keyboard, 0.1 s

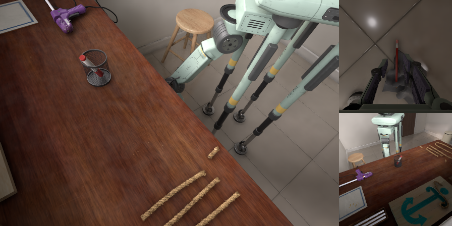R 232 1239 399, 0 100 -5, -100 0 8, 37. Camera 1312, 8 84 54, 100 -10 0

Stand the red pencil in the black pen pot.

> f3 x3
